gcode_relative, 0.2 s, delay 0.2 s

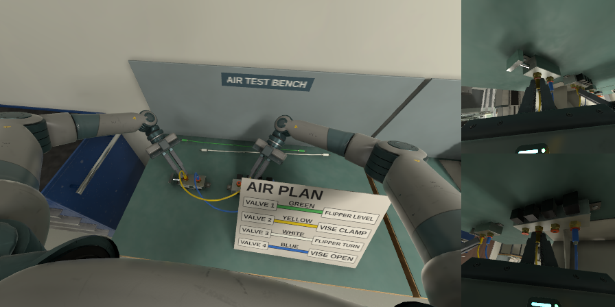R 483 -10 70, -67 39 -64, -51 -86 0, 11. L 464 280 71, -46 -62 -63, 80 -60 0, 11. Base. Camera 127 15 726, 59 10 -80, 18 -98 0

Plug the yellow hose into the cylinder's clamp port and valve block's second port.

T1 G91 G1 X-0.5 Y0.1 Z0.3 A0.0 B0.0 C0.0 S0.0
T2 G91 G1 X-0.5 Y0.4 Z0.3 A0.0 B0.0 C0.0 S0.0
